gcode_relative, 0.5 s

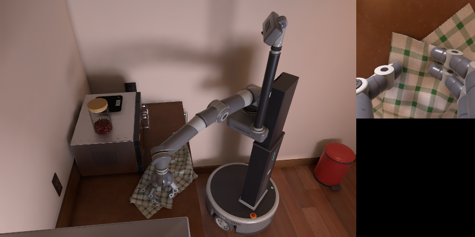R 128 797 947, -9 12 -99, 73 68 1, 42, tips 0 -34 175, 30 32 178, 0 32 178, -30 122 159. Camera -479 1373 2166, 50 -58 -64, -77 -64 -1

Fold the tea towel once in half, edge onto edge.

G91 G1 X0.0 Y-0.1 Z-6.3 A0.0 B0.0 C0.0 S42.3
